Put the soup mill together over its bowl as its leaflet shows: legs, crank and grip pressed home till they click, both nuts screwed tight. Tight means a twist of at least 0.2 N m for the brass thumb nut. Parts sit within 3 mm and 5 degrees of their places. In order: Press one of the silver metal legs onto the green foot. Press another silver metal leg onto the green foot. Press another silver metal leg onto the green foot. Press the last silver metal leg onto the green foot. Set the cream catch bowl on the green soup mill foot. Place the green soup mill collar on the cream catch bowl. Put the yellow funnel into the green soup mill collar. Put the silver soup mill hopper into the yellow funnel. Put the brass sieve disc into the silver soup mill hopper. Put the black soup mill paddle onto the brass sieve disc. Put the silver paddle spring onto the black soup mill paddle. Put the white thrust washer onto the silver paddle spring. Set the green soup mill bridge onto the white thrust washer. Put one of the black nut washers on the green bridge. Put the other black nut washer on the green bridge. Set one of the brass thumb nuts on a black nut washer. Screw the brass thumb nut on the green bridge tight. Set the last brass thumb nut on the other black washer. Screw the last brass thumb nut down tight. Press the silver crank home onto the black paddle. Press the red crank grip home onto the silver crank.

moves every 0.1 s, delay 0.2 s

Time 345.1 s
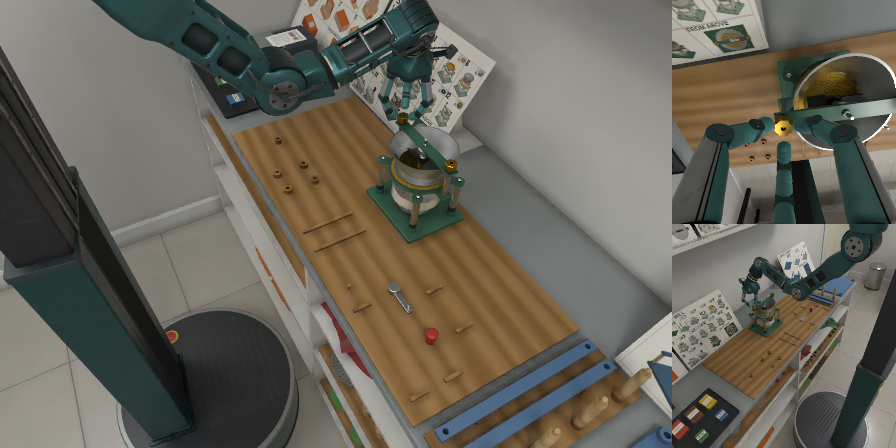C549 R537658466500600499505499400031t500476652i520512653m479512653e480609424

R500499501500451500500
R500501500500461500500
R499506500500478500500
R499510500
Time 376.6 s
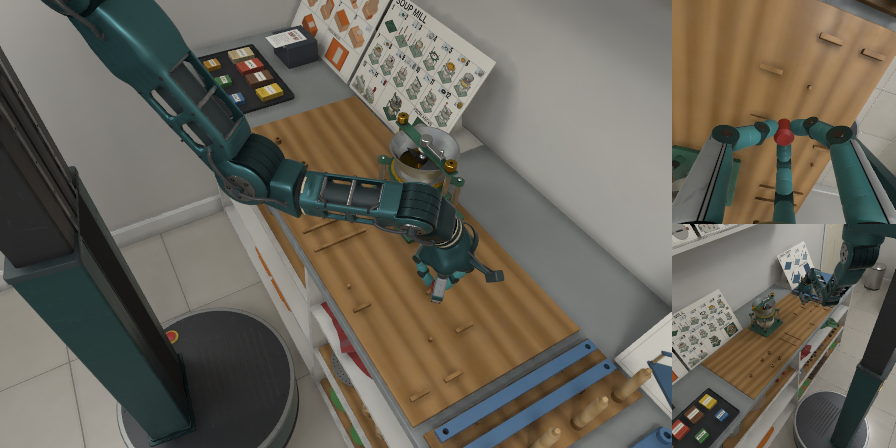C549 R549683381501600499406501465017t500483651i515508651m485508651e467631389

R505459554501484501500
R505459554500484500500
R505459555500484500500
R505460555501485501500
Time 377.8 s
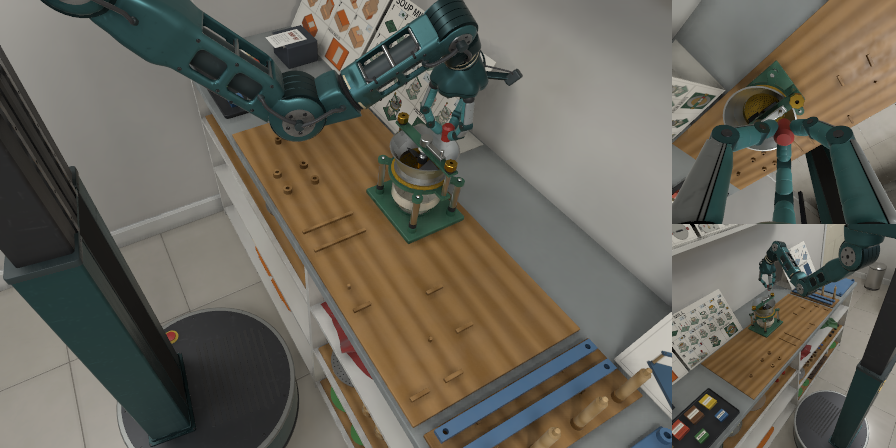C549 R554646436500600500438500422017t500483651i515508651m485508651e484617411

Ri477485485
Ri477485485
Ri477485484m522487485
R500501500i477485484
R500508499i477485484
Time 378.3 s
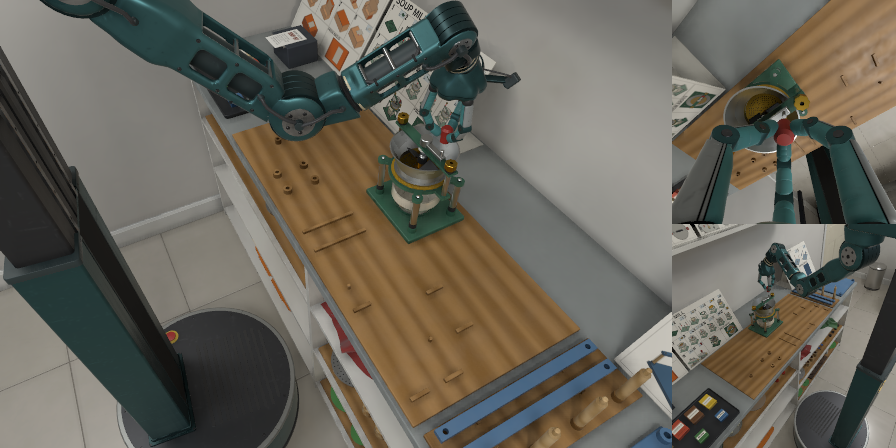C549 R554648436500600500438500422017t500483651i515508651m485508651e484618411

R500514499i477485484
R500514500i477485485
R500512500i477485485
R500511500i477485484
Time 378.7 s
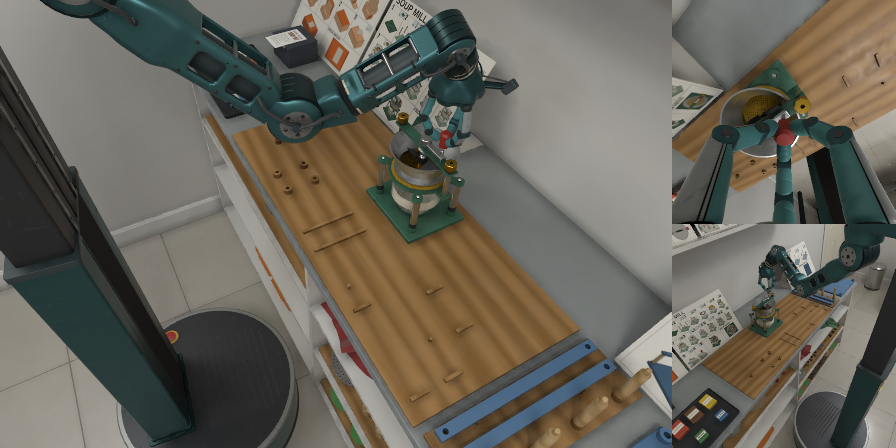C549 R554653435500600500438500422017t500483651i515508651m485508651e482619411

R500510500500500499500i477485484
R500510500i477485484
R500509500i477485485m522487486
R500506500i477485485
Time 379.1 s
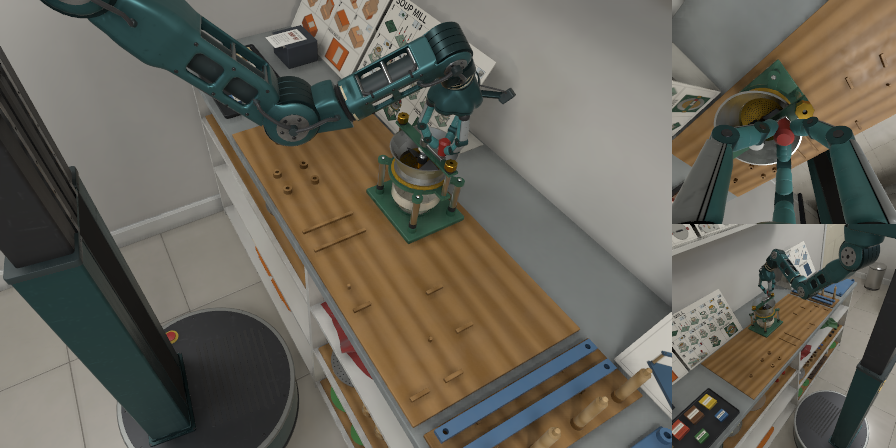C549 R554657435501600500438501422017t500483651i515508651m485508651e481620411

R499502500i477485484
R499499500i477485484
R500496500i477484484
Ri477484484
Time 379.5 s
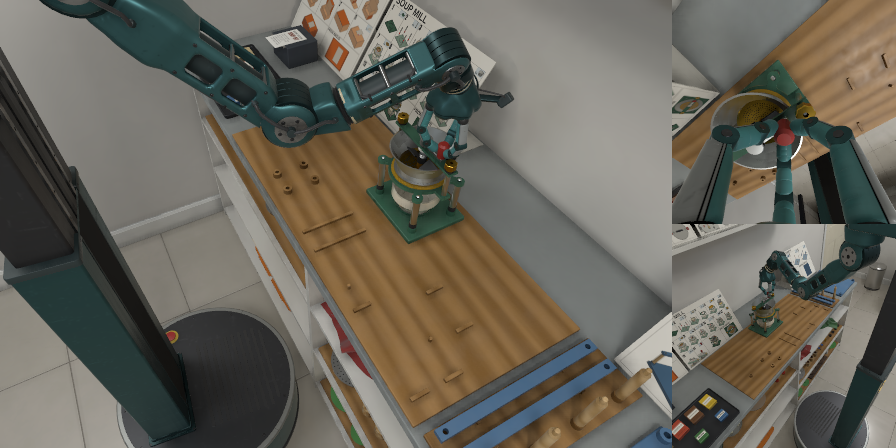C549 R554658435501600500438501422017t500483651i515508651m485508651e481621411

R500498500t500516491i480486487m519488488
Rt500514493i483487489m516490490
Ri484488490m516490491
Ri484488490m516490491
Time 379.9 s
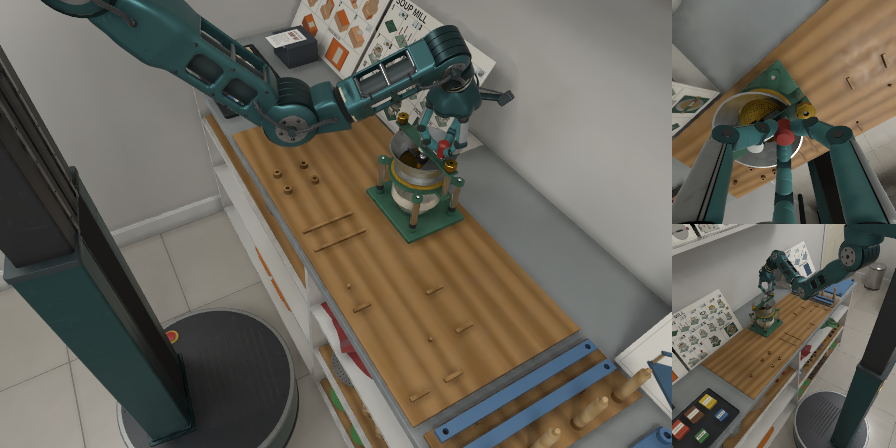C549 R554657436501600500438501422017t500483651i515508651m485509651e481620411

R499498499t500516491i481486487m518489488
R499496499i481486487m518488488
R499497499i481486487m518488488
Rt500518490i479485485m521487486
Rt500519489i478484484m522486485
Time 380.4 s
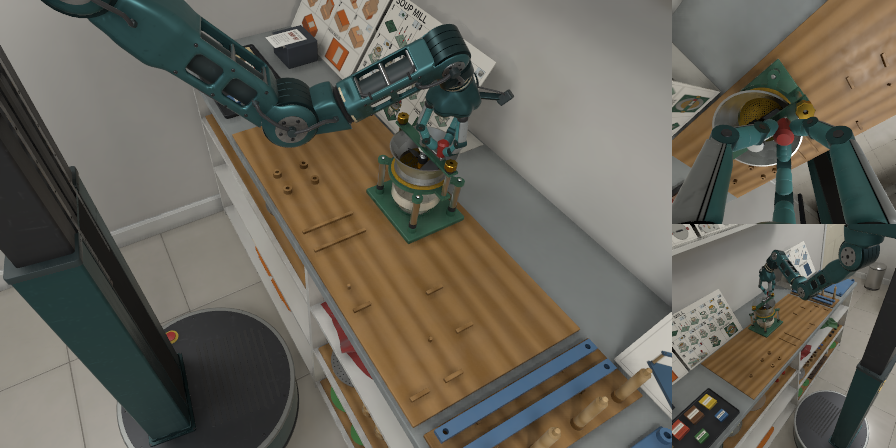C549 R554657436501600500438501422017t500483651i514508651m485509651e481621411

Ri478484484m522486485
R499499499i478484485m522486486
Ri478484485m522486486
Rt500519490i478484485m522486486
Ri478484484m522486485
Rt500516491i481486487m519488488
Rt500507497i492494496m508495496
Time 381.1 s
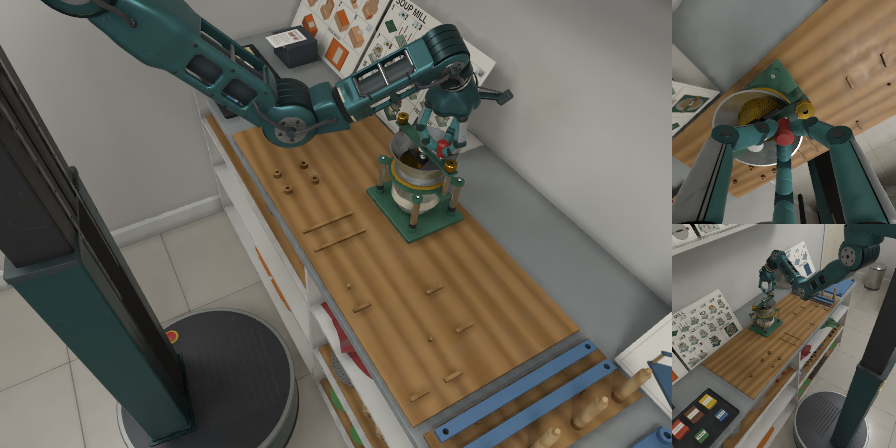C549 R554657435501600500437501422017t500483651i514508651m485508651e480621411

Rt500499500i500500501m500500501
Rt500499500i501500500m499500500
R500500500t500499499i501501499m499501499
Rt500499499i501501499m499501499
Rt500496500i504502500m496502500
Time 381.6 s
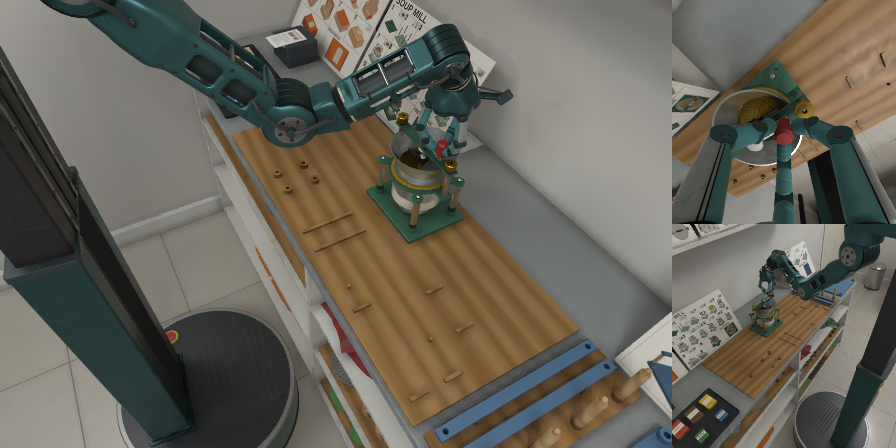C549 R553657435501600500438501422022t500480652i516509652m483510652e481621411

Rt500493501i506504501m494504501
hold
Ri504502500
R500499500i502501500
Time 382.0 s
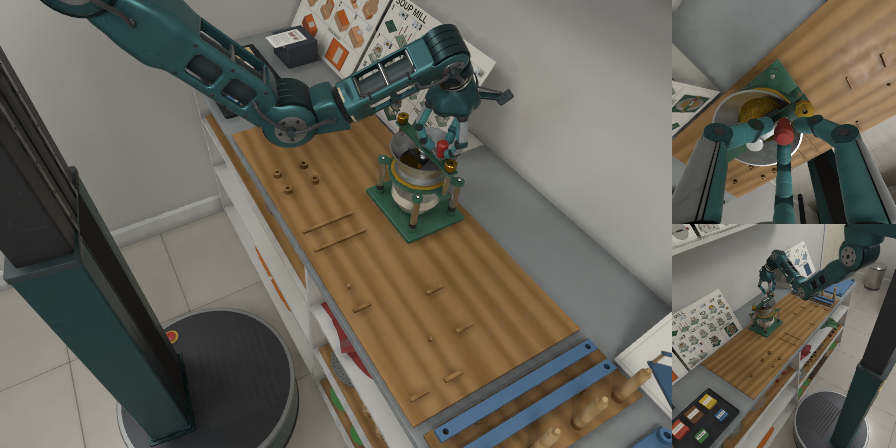C549 R554657435501600500438501422034t500474652i521512652m478513652e481621411

R500491500
R500480499
R500468499
R501461500
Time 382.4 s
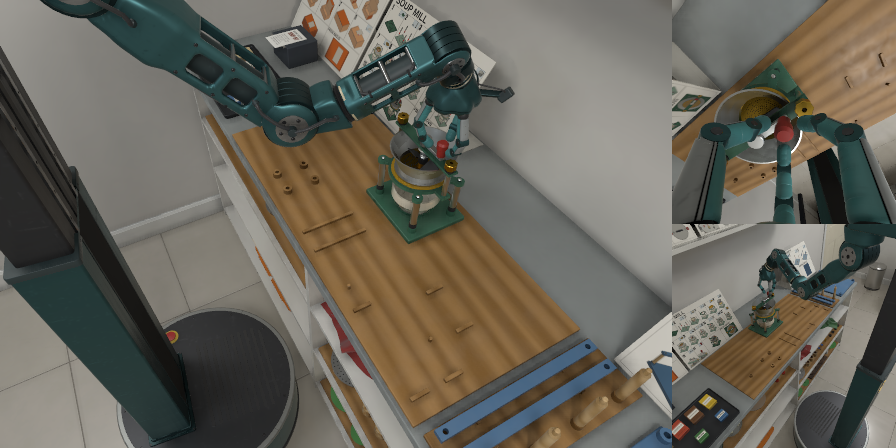C549 R554653435501600500438501422037t500473652i523513652m477513653e482620411

R501461500
R500468500
R499481500
R500493500
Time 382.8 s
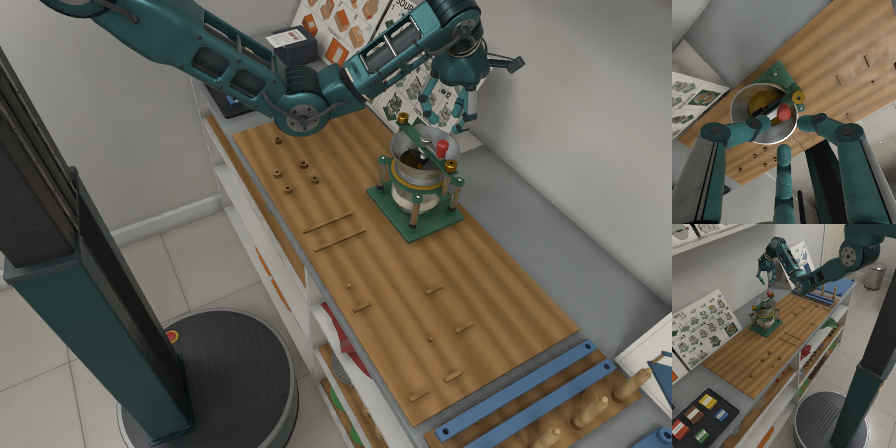C549 R554637435501600500438501422037t500473652i523513652m477513653e487614412

R500499500
hold
hold
hold
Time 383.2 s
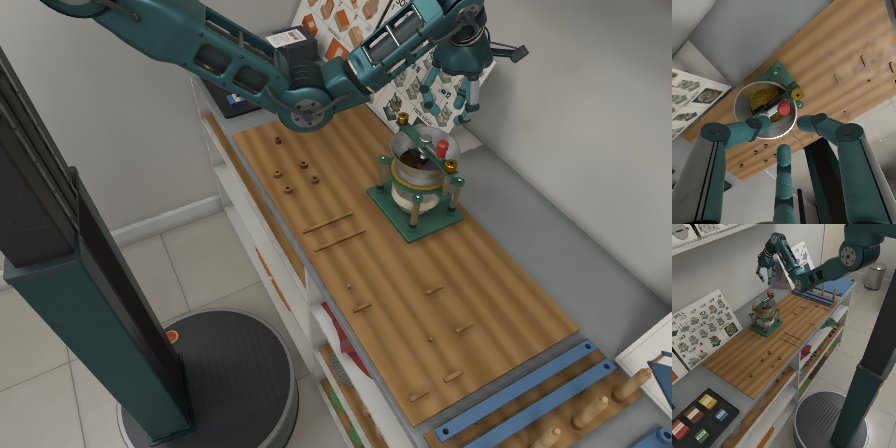C549 R554635435501600500438501422037t500473652i523513652m477513653e487613412

hold
hold
hold
hold
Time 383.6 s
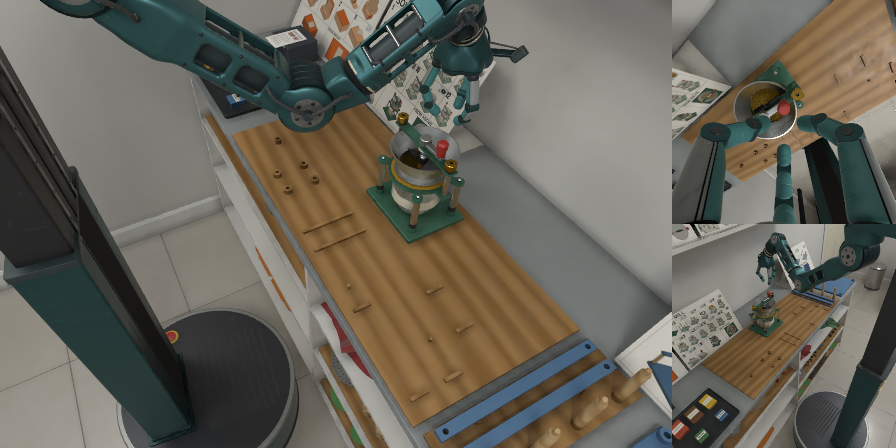C549 R554635435501600500438501422037t500473652i523513652m477513653e487613412

hold
hold
hold
hold
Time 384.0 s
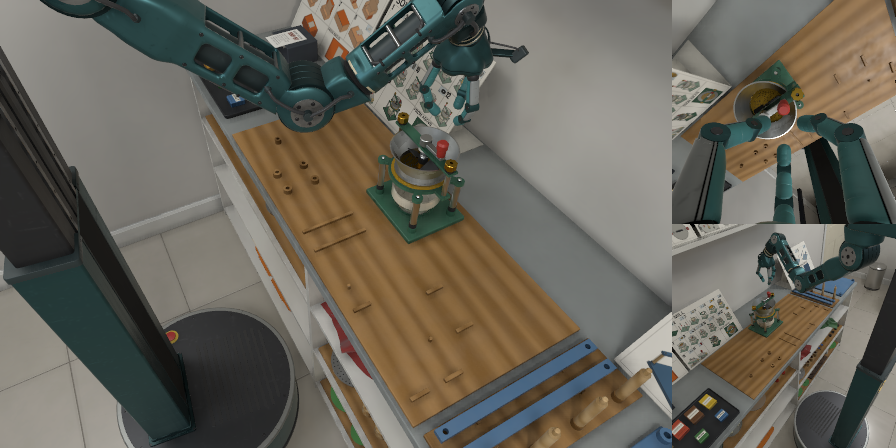C549 R554635435501600500438501422037t500473652i523513652m477513653e487613412

done
